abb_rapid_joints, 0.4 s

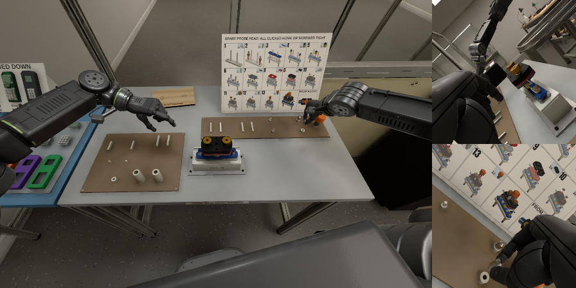R joints 99 85 -116 107 55 -48 54, 492 -449 68, -1 -1 -100, 96 -27 0, 0, tips 13 30 104, 13 49 105, 6 37 54, -8 33 49, -17 32 45. L joints 78 34 -85 71 144 -74 -87, 518 60 133, -15 -40 -90, 32 84 -43, 46, tips 12 1 103, 13 -79 103, 5 -36 62, -8 -33 55, -18 -32 50. Torso joints 740. Base. Head -13 53. Camera 126 -18 536, 58 -13 -80, -23 -97 0
T_ROB_R: MoveAbsJ [99.1,84.9,-115.8,107.1,55.2,-47.7,53.6], vmax, fine, tool0;
T_ROB_R: g_MoveTo 0.0;
T_ROB_R: Set_thumb [12.9,30.4,103.8];
T_ROB_R: Set_index [13.3,48.6,105.1];
T_ROB_R: Set_middle [5.5,37.1,53.9];
T_ROB_R: Set_ring [-7.9,33.3,48.9];
T_ROB_R: Set_little [-17.0,32.2,45.1];
T_ROB_L: MoveAbsJ [77.9,34.2,-84.6,71.0,143.6,-73.8,-86.8], vmax, fine, tool0;
T_ROB_L: g_MoveTo 45.8;
T_ROB_L: Set_thumb [12.2,0.5,102.7];
T_ROB_L: Set_index [13.0,-79.5,103.3];
T_ROB_L: Set_middle [5.5,-36.1,61.9];
T_ROB_L: Set_ring [-8.4,-33.3,55.0];
T_ROB_L: Set_little [-18.0,-32.4,49.7];
Set_torso [740.3];
Set_base [0.0,0.0,0.0];
Set_head [-13.1,53.4];

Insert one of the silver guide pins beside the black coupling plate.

T_ROB_R: MoveAbsJ [101.9,79.3,-109.9,121.9,51.4,-70.0,75.9], vmax, fine, tool0;
T_ROB_R: Set_thumb [15.7,50.9,94.6];
T_ROB_R: Set_index [17.3,28.7,96.4];
T_ROB_R: Set_middle [5.5,37.0,53.7];
T_ROB_R: Set_ring [-8.1,33.5,48.3];
T_ROB_R: Set_little [-16.4,32.3,45.2];
T_ROB_L: MoveAbsJ [77.9,34.2,-84.6,70.9,143.6,-73.8,-86.9], vmax, fine, tool0;
T_ROB_L: g_MoveTo 45.6;
T_ROB_L: Set_thumb [12.0,0.7,102.5];
T_ROB_L: Set_index [13.1,-78.9,103.3];
T_ROB_L: Set_middle [5.5,-36.2,62.0];
T_ROB_L: Set_ring [-8.4,-33.4,54.4];
T_ROB_L: Set_little [-17.7,-32.3,49.7];
Set_head [-13.0,53.3];
